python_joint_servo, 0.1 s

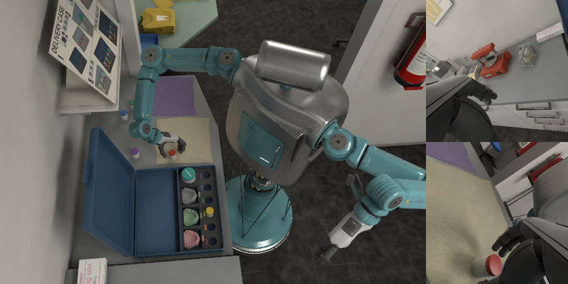R joints 70 63 -93 100 -68 80 42, 314 -287 41, 8 24 -97, -95 31 0, 52, tips 15 13 125, 21 80 126, 4 80 126. L joints 65 103 -21 124 102 -86 28, 329 415 419, 0 0 -100, -100 0 0, 96, tips 15 12 123, 21 -106 124, 4 -106 125. Torso joints 379. Base. Camera 827 399 1454, -40 -36 -84, -71 70 4
right.servo_j([1.214, 1.104, -1.630, 1.751, -1.179, 1.400, 0.740])
right.gripper.move(0.052)
right.move_thumb(0.015, 0.013, 0.125)
right.move_index(0.021, 0.080, 0.126)
right.move_middle(0.004, 0.080, 0.126)
left.servo_j([1.134, 1.802, -0.372, 2.157, 1.774, -1.495, 0.490])
left.gripper.move(0.096)
left.move_thumb(0.015, 0.012, 0.123)
left.move_index(0.021, -0.106, 0.124)
left.move_middle(0.004, -0.106, 0.125)
torso.move(0.379)
base.move(0.000, 0.000, 0.000)

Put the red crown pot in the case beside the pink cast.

right.servo_j([1.243, 1.060, -1.651, 1.756, -1.226, 1.429, 0.915])
left.servo_j([1.135, 1.803, -0.373, 2.157, 1.775, -1.494, 0.489])
